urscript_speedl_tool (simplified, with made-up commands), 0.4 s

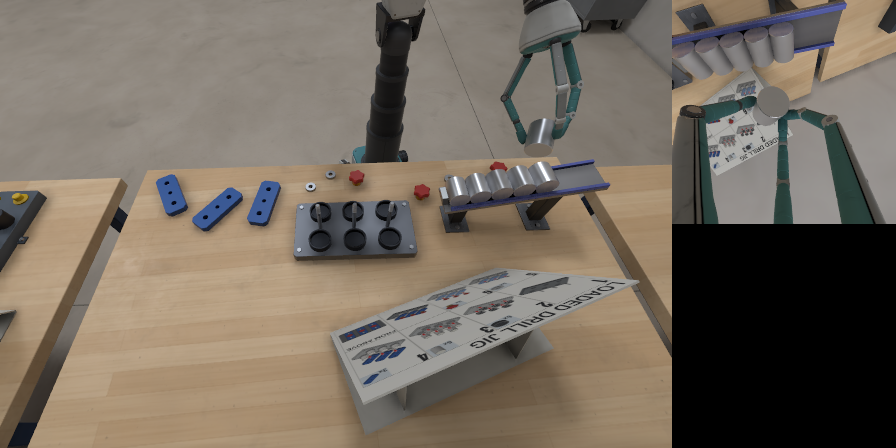R 385 380 435, 23 70 -67, 64 -63 -44, 26, tips 0 -52 199, 3 0 199, -3 0 199. Base. Camera 679, -2 84 54, 100 3 0

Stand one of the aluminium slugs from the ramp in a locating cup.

speedl(in_tool([-0.204, -0.158, 0.010, 0.10, -0.03, 1.19]), a=5)
rq_move(177)
set_thumb([0.000, 0.000, 0.000])
set_index([0.000, 0.000, 0.000])
set_middle([0.000, 0.000, 0.000])
set_base([0.000, 0.000, 0.000])
